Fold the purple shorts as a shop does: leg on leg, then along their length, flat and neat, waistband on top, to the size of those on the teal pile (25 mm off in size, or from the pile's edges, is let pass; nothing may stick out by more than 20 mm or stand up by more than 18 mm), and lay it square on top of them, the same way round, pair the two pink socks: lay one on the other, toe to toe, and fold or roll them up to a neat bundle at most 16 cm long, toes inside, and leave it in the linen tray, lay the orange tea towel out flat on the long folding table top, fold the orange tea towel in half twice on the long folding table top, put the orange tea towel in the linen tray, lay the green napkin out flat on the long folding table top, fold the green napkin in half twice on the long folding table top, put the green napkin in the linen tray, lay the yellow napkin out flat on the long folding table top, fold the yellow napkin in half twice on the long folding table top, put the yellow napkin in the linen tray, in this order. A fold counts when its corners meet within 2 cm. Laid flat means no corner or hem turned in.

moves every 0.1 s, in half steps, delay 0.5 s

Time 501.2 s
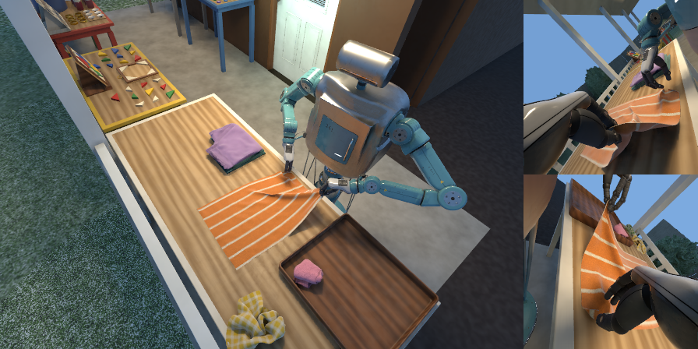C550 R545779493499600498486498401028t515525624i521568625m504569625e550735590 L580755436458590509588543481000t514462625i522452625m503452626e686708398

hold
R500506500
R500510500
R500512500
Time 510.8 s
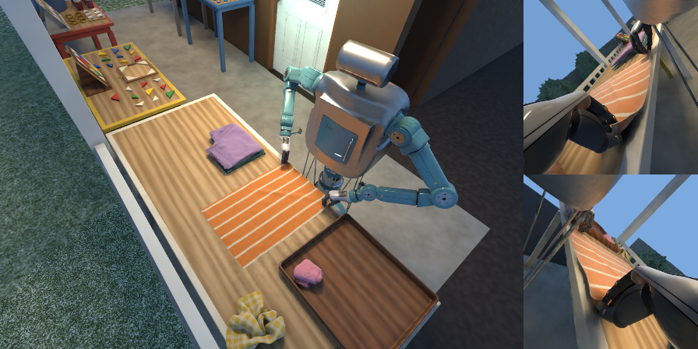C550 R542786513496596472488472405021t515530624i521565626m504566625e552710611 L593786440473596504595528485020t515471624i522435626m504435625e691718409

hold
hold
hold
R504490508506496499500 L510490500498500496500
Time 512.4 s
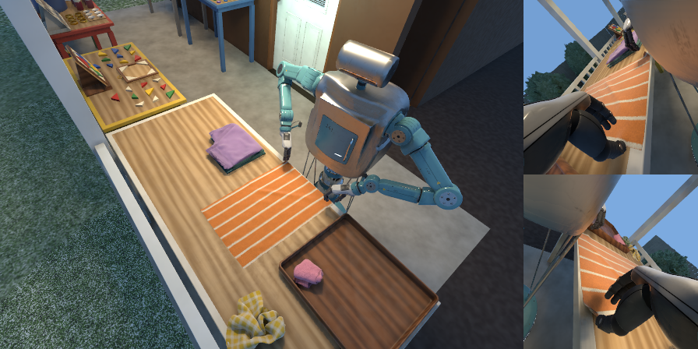C550 R543777514499599485497485401032t515523624i521570625m504571625e541704611 L597777442485599502598515484033t515477624i521429625m504430625e689713404

R501524496500510500500
R501532496500512500500
R502536501500512500500
R502538507
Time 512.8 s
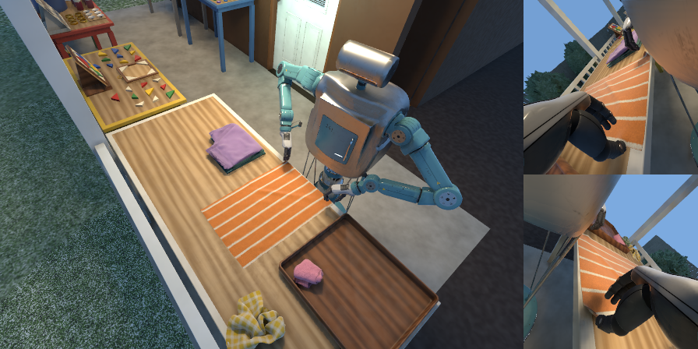C550 R543777514499599485497485401032t515523624i521570625m504571625e542704611 L597777442485599502598515484033t515477624i521429625m504430625e689714404

R503530512
R503516522500502500500
R505504526
R506500525
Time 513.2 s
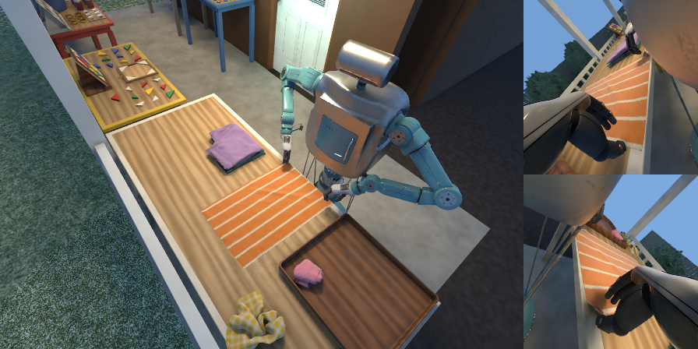C550 R544784514498599485489485402032t515523624i521570625m504571625e550711610 L597777442485599502598515484033t515477624i521429625m504430625e689714404

R504500518
hold
hold
hold
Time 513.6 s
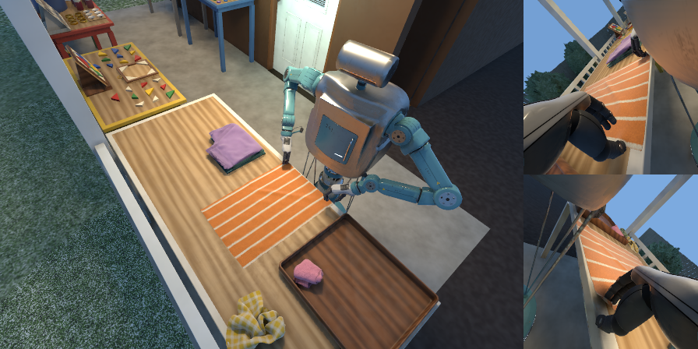C550 R544788518498599485487485402032t515524624i521570625m504571625e552709611 L597777442485599502598515484033t515477624i521429625m504430625e689714404

R500502500
R500508500
R500510500
R501512498
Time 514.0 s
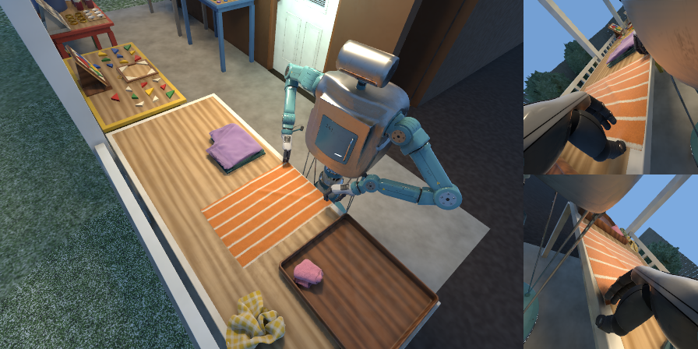C550 R545788520498599485487485402032t515524624i521570625m504571625e553707613 L597777442485599502598515484033t515477624i521429625m504430625e689714404

R500512500
R500500500
R500498503
hold
hold
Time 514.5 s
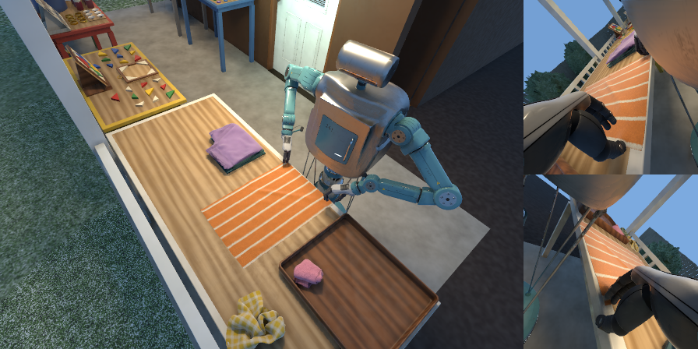C550 R545789520498599485487485402032t515524624i521570625m504570625e553708612 L597777442485599502598515484033t515477624i521429625m504430625e689714404

hold
hold
R500488497
R498474493
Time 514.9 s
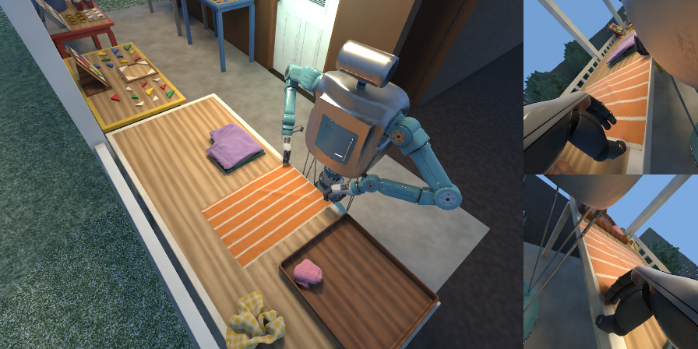C550 R545789520498599485487485402032t515524624i521570625m504570625e553708612 L597777442485599502598515484033t515477624i521429625m504430625e689714404

R499468492
R500468493
R499468494
R498470493
R498482496
hold
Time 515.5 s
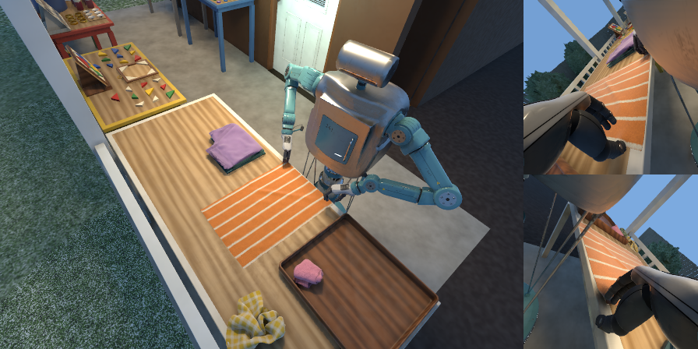C550 R545786519498599485487485402032t515524624i521570625m504570625e553707613 L597777442485599502598515484033t515477624i521429625m504430625e689714404

hold
R500500500
hold
R502506501
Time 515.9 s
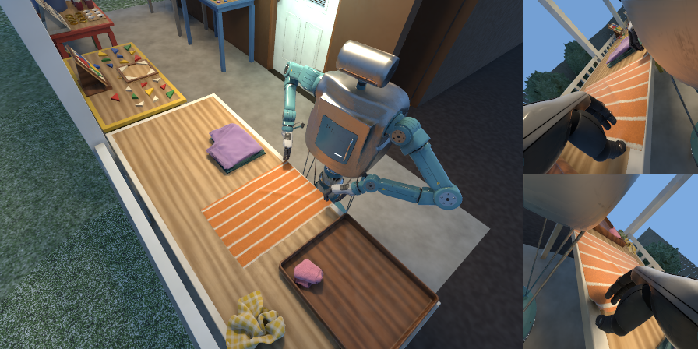C550 R544779518498599485487485402032t515524624i521570625m504570625e551704613 L597777442485599502598515484033t515477624i521429625m504430625e689714404

R502520501503500500500
R502530504506500499500
R502532504508500499500
R502524504
R502512501503500500500
hold
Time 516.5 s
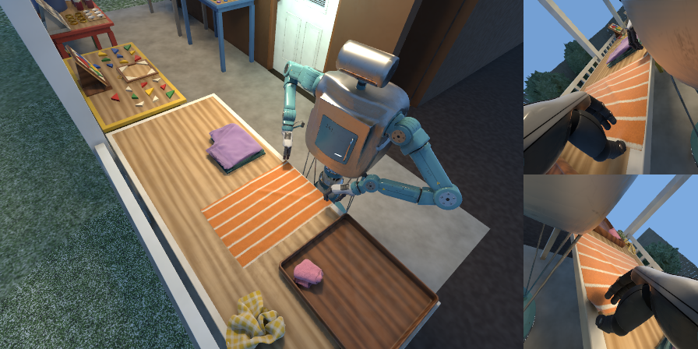C550 R545780518498599485487485402032t515524624i521570625m504570625e552705613 L597777442485599502598515484033t515477624i521429625m504430625e689714404

R500500500
hold
hold
R500504500
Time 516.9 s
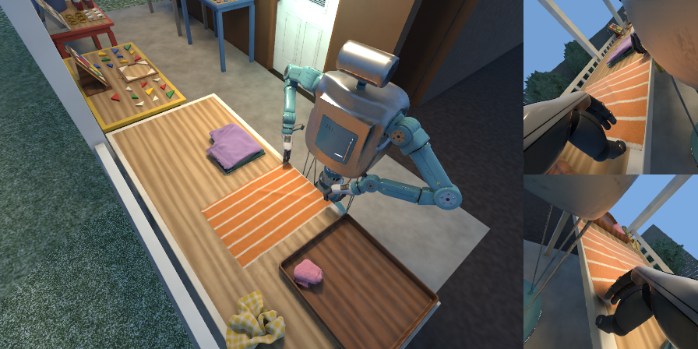C550 R545786519499599490487490401032t515524624i521570625m504570625e552708612 L597777442485599502598515484033t515477624i521429625m504430625e689714404

R499510502
R499512502
R499512502
R498512499
R498512499
R500512500
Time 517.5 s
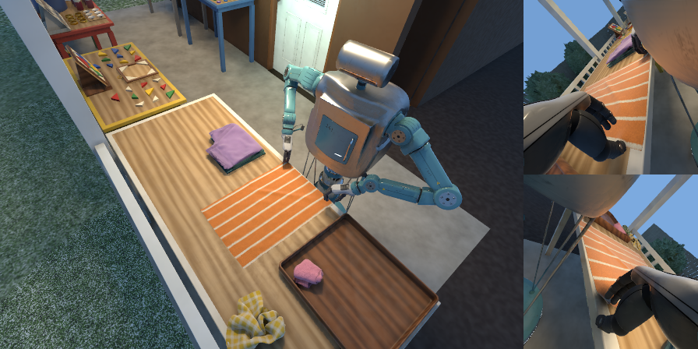C550 R545786519499599490487490401032t515524624i521570625m504570625e552709612 L597777442485599502598515484033t515477624i521429625m504430625e689714404

R500500500
hold
Ri500501501
Ri500501500
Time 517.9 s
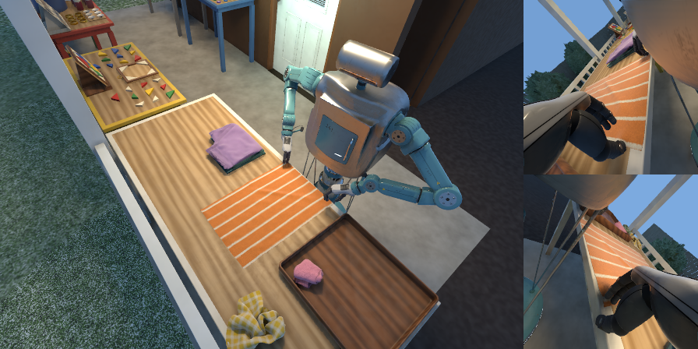C550 R545789519499599490487490401032t515524624i521570625m504570625e552710611 L597777442485599502598515484033t515477624i521429625m504430625e689714404

hold
hold
hold
R500504503
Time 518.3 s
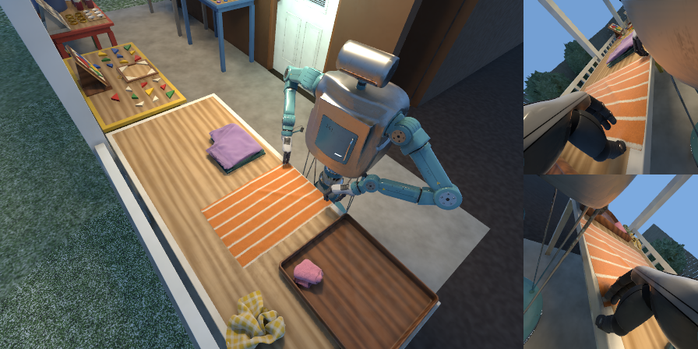C550 R545789518499599490487490401032t515524624i521570625m504570625e552710611 L597777442485599502598515484033t515477624i521429625m504430625e689714404

hold
R500506500
R500506500m501501501
hold
R500508503
hold
Ri501500501m500502501
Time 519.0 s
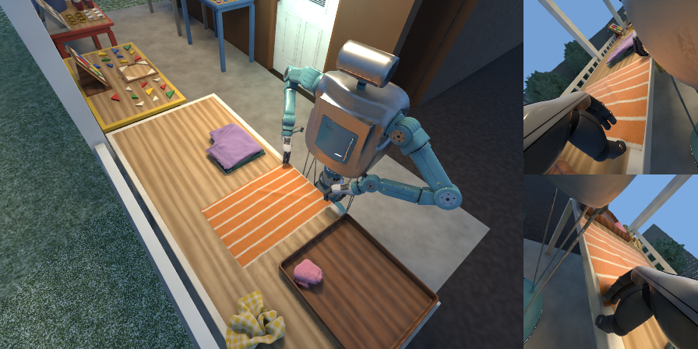C550 R545789519498599490487489401032t515524624i521571625m504570625e552710611 L597777442485599502598515484033t515477624i521429625m504430625e689714404

hold
Ri500501501
R502506501
Rm499502501
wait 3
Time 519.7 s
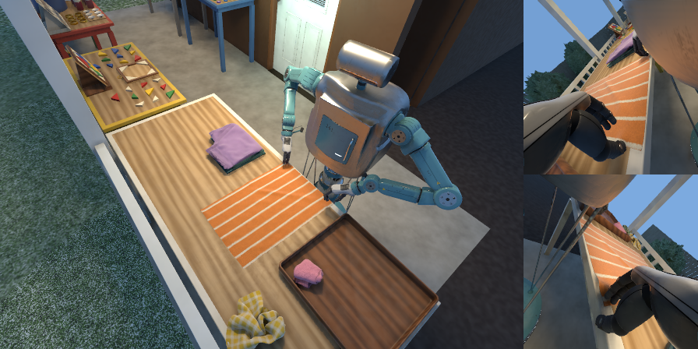C550 R545789518498599489487489401032t515524624i521570626m504571625e552710611 L597777442485599502598515484033t515477624i521429625m504430625e689714404

hold
R499508502i501502500
hold
hold
R500506503m500501501
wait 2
R500508500
hold
R500508503
hold
Rm501501501
Ri500501500
R500500500500500500500
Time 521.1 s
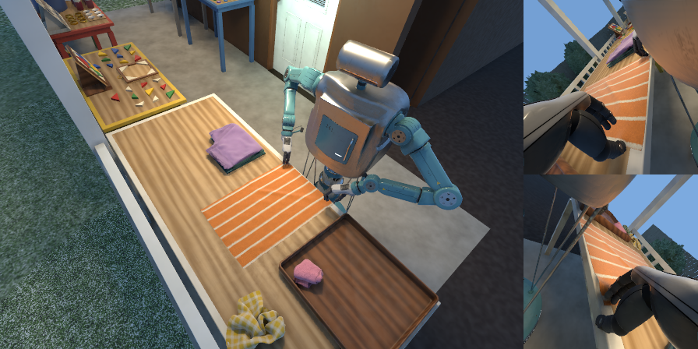C550 R545789518498599489487489401032t515524624i522570625m504570625e552710611 L597777442485599502598515484033t515477624i521429625m504430625e689714404

R500492500503500500500
R500478497504500498500
R499466494i500499500m499500500
R500460493m499499499
R501470496
R501486498
R500496500
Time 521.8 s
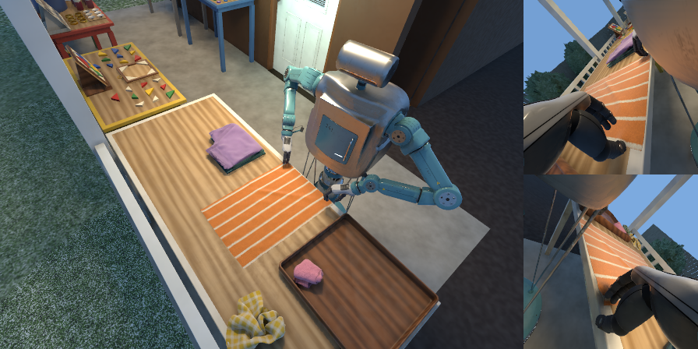C550 R544787518498600490487490401033t515524624i522571625m505571626e552709611 L597777442485599502598515484033t515477624i521429625m504430625e689714404

hold
hold
B499500498
B496498488
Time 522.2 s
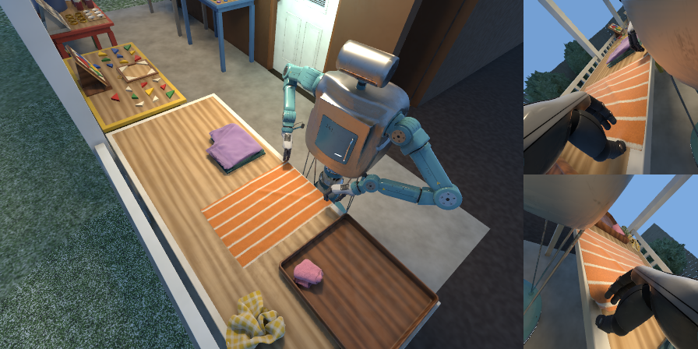C550 R545781517499600491487491401032t515524624i522570625m504570625e550707612 L597777442485599502598515484033t515477624i521429625m504430625e689714404

B492495473
B489493463
B489493465
B493496480
R500500497503500500500
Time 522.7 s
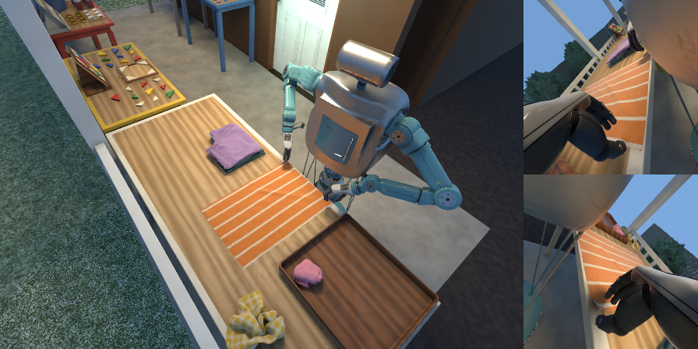C550 R545781518499600491487491401032t515524624i522570625m504570625e552707614 L596777442485599503598515484033t515477624i521429625m504430625e688714403

hold
hold
hold
hold
